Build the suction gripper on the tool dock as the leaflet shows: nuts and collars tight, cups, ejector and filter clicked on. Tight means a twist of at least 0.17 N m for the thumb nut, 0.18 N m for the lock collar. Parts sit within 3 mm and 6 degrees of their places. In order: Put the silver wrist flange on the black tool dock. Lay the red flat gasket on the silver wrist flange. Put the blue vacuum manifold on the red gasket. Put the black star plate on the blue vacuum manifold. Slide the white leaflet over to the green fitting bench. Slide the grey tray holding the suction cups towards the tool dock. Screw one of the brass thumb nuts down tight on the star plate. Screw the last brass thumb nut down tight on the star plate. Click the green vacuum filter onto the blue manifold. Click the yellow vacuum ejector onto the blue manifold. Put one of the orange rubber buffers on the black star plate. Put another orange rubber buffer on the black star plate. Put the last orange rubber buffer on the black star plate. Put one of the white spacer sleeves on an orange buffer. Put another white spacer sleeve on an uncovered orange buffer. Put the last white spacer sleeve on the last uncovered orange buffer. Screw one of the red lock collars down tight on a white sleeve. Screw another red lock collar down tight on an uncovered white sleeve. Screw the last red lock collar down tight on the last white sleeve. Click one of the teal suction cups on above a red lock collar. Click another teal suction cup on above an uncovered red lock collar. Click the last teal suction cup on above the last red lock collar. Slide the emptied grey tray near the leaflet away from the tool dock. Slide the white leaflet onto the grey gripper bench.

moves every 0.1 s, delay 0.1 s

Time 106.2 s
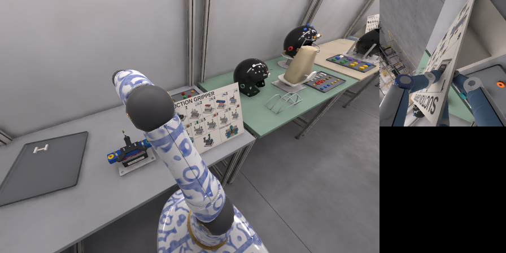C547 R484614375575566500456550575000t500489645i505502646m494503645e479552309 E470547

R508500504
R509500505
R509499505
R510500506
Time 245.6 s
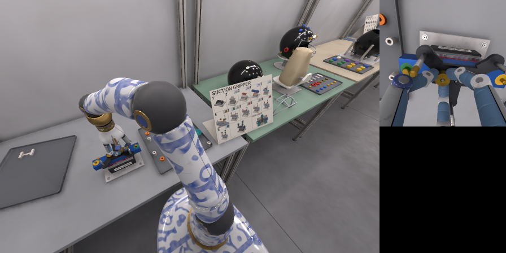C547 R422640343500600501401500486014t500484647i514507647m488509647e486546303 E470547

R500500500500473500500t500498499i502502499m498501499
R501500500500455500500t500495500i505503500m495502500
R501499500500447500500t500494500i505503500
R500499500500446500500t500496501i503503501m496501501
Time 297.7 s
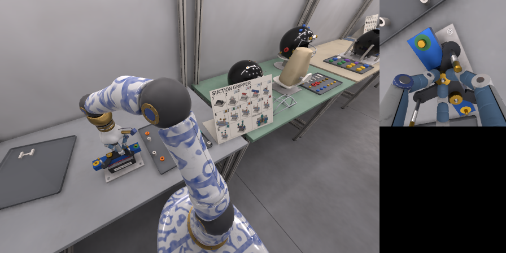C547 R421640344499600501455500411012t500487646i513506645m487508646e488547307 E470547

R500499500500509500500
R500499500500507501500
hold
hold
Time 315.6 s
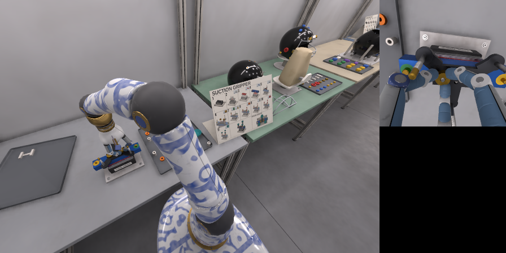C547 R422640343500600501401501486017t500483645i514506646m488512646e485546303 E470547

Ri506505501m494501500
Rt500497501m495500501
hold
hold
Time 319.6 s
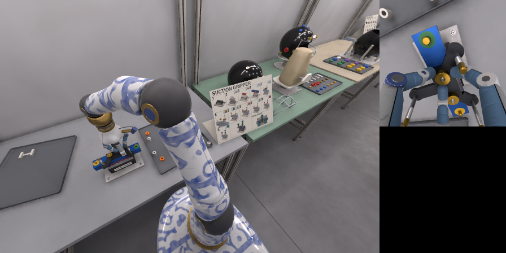C547 R421640344499600501466500406026t500479646i519510647m482511647e488547307 E470547

Rt500504501i496498500m505497500
Ri496498500m505497500
Rt500505500i495497500m505497500
Rt500506500i495497500m500500499
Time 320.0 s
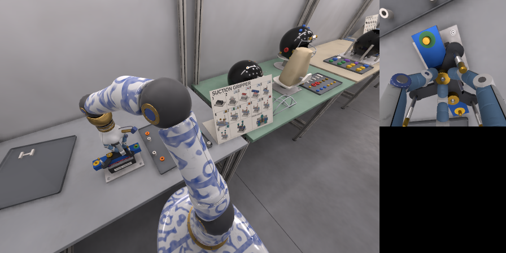C547 R421640344499600501466500406017t500483647i515509647m486508647e488547307 E470547

Rt500504499i495497499
Rt500502499i498499499m504498499
Rt500506497i492496496m510494496
Rt500509495i488493493m515492493
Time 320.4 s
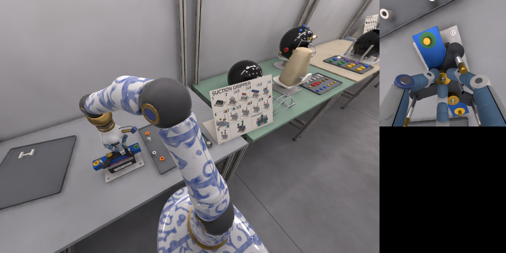C547 R421640344499600501466500406014t500486647i513507647m486508647e488547307 E470547

R500501500500504500500t500512494i484492491m517491491
R500501500500521500500
R500501500500538500500i485493492
R500501500500546500500
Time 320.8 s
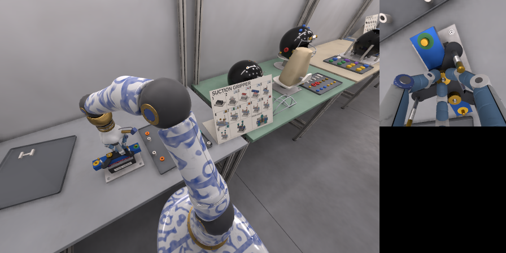C547 R421640344499600501453500412011t500488646i513506647m487506647e488547306 E470547

R500501499500548500500m517492491
R499501499500548500500
R499501499500544500500
R499501500500526500500
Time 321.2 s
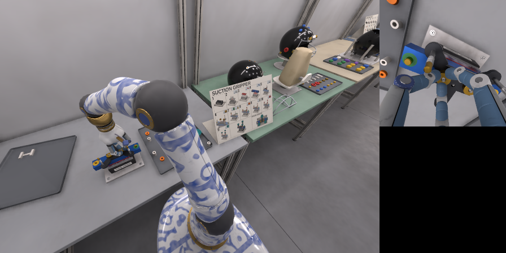C547 R422640343500600501407500464011t500488646i513505647m487505647e486546304 E470547

hold
hold
hold
Ri485494492m516493491
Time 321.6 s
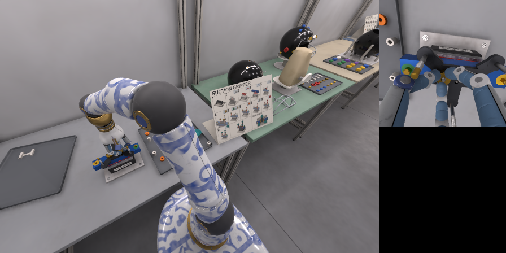C547 R422640343500600501401500486011t500488646i513505647m487505647e485546303 E470547

Rt500505498i492497497m507497497
Rt500499500i500501500m499501500
Rt500499500i500501500m499502500
Rt500498500i501502500m498502500
Rt500497500i502502500m498502500
Rt500494500i504504500m495503500
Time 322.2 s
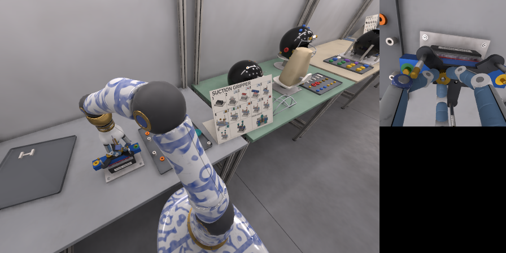C547 R422640343500600501401500486017t500484646i516507647m485507647e485546303 E470547

Rt500493500i504504499m495504499
Rm496504499
Ri502503500
hold
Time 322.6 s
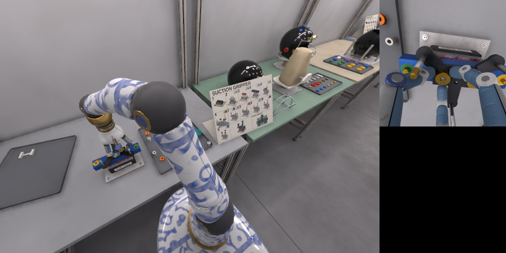C547 R422640343500600501401500486029t500477646i519510646m480511646e485546303 E470547

R500500500500486500500m500501500
R500500500500464500500
R500500500500450500500i501500500
R500500500500445500500
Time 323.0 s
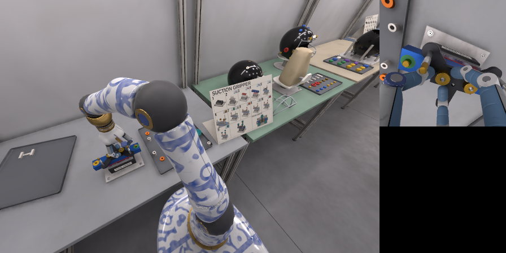C547 R422640343500600501417500444031t500477647i519512646m479512646e486547305 E470547

R500500500500444500500
R500500500500446500500
R500500500500459500500
R500500500500482500500
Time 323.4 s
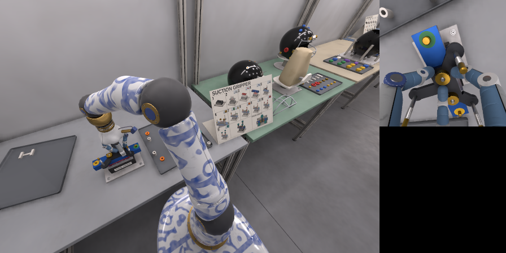C547 R421640343499600501474500404031t500476647i520512646m480512646e488547307 E470547

R500500500500496500500
hold
Rt500505500i496498500m503498500
hold
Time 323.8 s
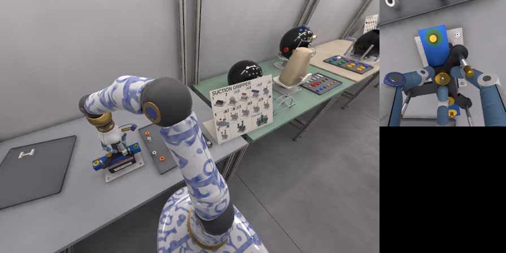C547 R421640343499600501482500402030t500477647i520511646m480512646e488547308 E470547

Rt500505500i496498500m503498500
Rt500504500i496498500m504498500
Rt500501500i499500500m500499500
Rt500505498i494496497m505497498
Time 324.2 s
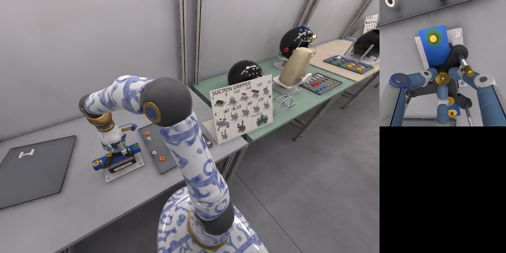C547 R421640343499600501482500402021t500482647i516509647m483510646e488547308 E470547

Rt500509496i489493494m511494495
Rt500511495i486492493m513493493
R500499500500515500500
R500499500500537500500t500506497i491496496m508496496
R500499500500550500500m508495496
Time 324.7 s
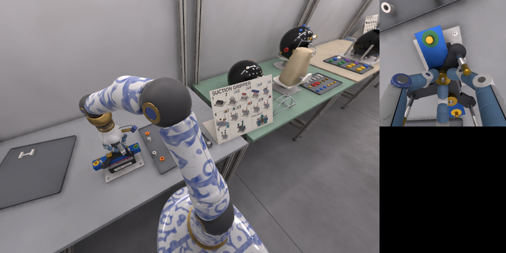C547 R421640343499600501465500406016t500485646i514508646m486508645e488547308 E470547

R501499500500554500500t500507497i489495495m509494496
R501500500500555500500t500509496i487494494m511493495
R500500500500554500500m511493494
R500500500500540500500t500504498i494497497m506497497
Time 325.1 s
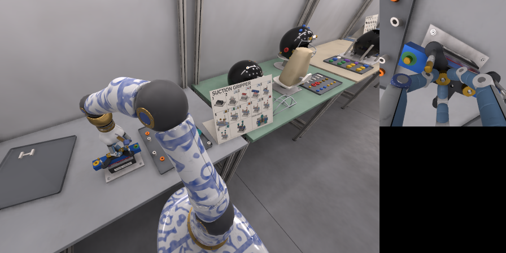C547 R422640343500600501408500461016t500485646i514508646m485508646e486547305 E470547

R500500500500518500500t500499500i501500500m500501500
Rt500498500m499501500
R500499500500500500500t500497500i502502500m497502500
Rt500497500i503502500m497502500
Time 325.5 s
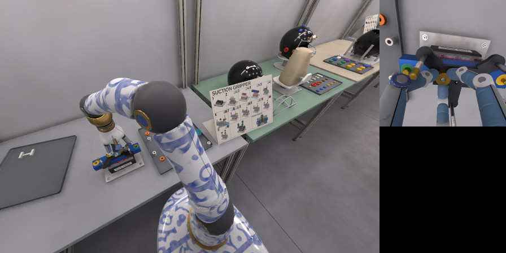C547 R422640343500600501401500486017t500484645i515508646m485509646e486546303 E470547

R500500500t500495500i504503500m495502500
Rt500495501i504503501m497502501
Rt500496501m497501501
R500500500500486500500
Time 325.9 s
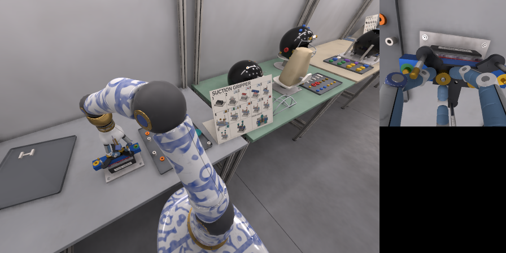C547 R422640343500600501401500486027t500479646i519511646m481511646e486546303 E470547

R500500500500463500500t500498500i501501500e501500501
R501500500500449500500t500499500
R501500500500445500500
R501500500500446500500i501500500
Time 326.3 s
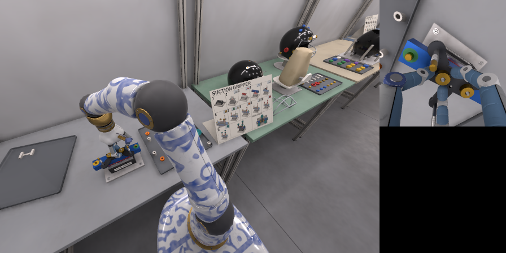C547 R422640343499600501424500435030t500477646i519512646m480511646e486547304 E470547

R500500500500446500500m500501500
R500500500500459500500
R500500500500482500500
hold
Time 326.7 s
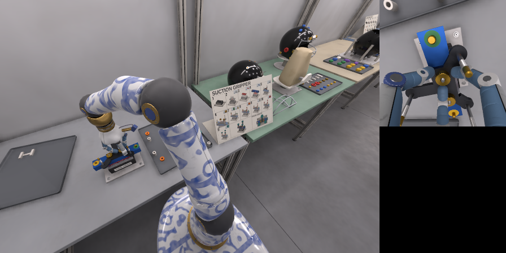C547 R421640343499600500481500402030t500477646i520512646m480512646e488547307 E470547

hold
Rt500504500i496498500m503498500
hold
R500500500500514500500t500504500i496498500m503498500
R500500500500537500500t500504500i501500500m504498500
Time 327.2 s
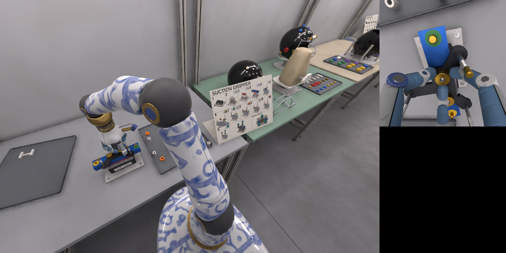C547 R421640343499600500479500402024t500480646i517510646m482510646e488547307 E470547

R500500500500551500500t500502499i496498498m504498498
R500500500500554500500t500507497i491494496m509495496
R499500500500554500500t500510495i486491493m513492493
R500500500500554500500t500509496i487493494
